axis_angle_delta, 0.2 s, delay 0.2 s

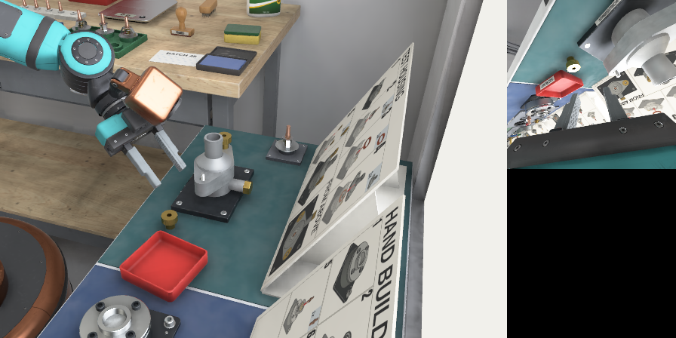R 606 184 102, 75 -10 -66, 30 94 19, 41. Camera 1038 -321 569, -39 72 -57, 87 49 3

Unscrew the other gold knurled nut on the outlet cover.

position: 0.3 5.6 4.6; rotation: 0.50 0.71 -0.49 27.3
